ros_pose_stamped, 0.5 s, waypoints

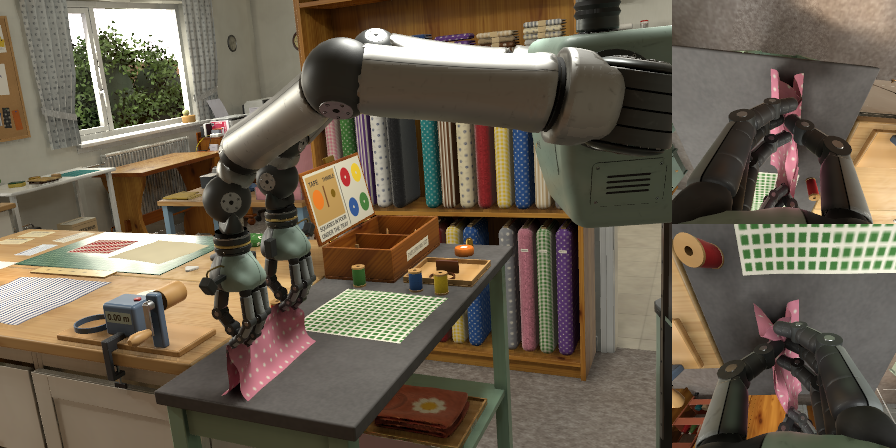R 594 -95 96, 2 -1 -100, -94 33 -2, 0, tips 0 -9 144, 23 -2 143, 0 8 148, -23 -4 144. L 643 66 95, 2 -1 -100, 94 -33 2, 0, tips 0 10 144, 23 5 143, 0 -7 148, -23 4 144. Base. Camera 315 1109 526, 14 -96 -23, -99 -12 -10
right_pose: {position: {x: 0.5935, y: -0.0953, z: 0.0956}, orientation: {x: -0.578, y: 0.816, z: -0.008, w: 0.004}}
right_gripper: {position: 0.0000}
right_thumb: {thumb_x: 0.0000, thumb_y: -0.0091, thumb_z: 0.1443}
right_index: {index_x: 0.0230, index_y: -0.0021, index_z: 0.1433}
right_middle: {middle_x: 0.0000, middle_y: 0.0077, middle_z: 0.1477}
right_ring: {ring_x: -0.0230, ring_y: -0.0038, ring_z: 0.1443}
left_pose: {position: {x: 0.6426, y: 0.0660, z: 0.0952}, orientation: {x: 0.816, y: 0.578, z: 0.006, w: 0.008}}
left_gripper: {position: 0.0000}
left_thumb: {thumb_x: 0.0000, thumb_y: 0.0098, thumb_z: 0.1442}
left_index: {index_x: 0.0230, index_y: 0.0052, index_z: 0.1427}
left_middle: {middle_x: 0.0000, middle_y: -0.0074, middle_z: 0.1479}
left_ring: {ring_x: -0.0230, ring_y: 0.0043, ring_z: 0.1444}
base: {forward: 0.0000, left: 0.0000, turn_left: 0.000}

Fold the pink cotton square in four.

right_pose: {position: {x: 0.5905, y: -0.0954, z: 0.0887}, orientation: {x: -0.571, y: 0.812, z: -0.098, w: 0.069}}
right_thumb: {thumb_x: 0.0000, thumb_y: 0.0059, thumb_z: 0.1368}
right_index: {index_x: 0.0230, index_y: -0.0044, index_z: 0.1426}
right_middle: {middle_x: 0.0000, middle_y: -0.0050, middle_z: 0.1425}
right_ring: {ring_x: -0.0230, ring_y: -0.0072, ring_z: 0.1422}
left_pose: {position: {x: 0.6409, y: 0.0669, z: 0.0885}, orientation: {x: 0.811, y: 0.573, z: 0.072, w: 0.095}}
left_thumb: {thumb_x: 0.0000, thumb_y: -0.0046, thumb_z: 0.1369}
left_index: {index_x: 0.0230, index_y: 0.0050, index_z: 0.1426}
left_middle: {middle_x: 0.0000, middle_y: 0.0067, middle_z: 0.1419}
left_ring: {ring_x: -0.0230, ring_y: 0.0071, ring_z: 0.1428}
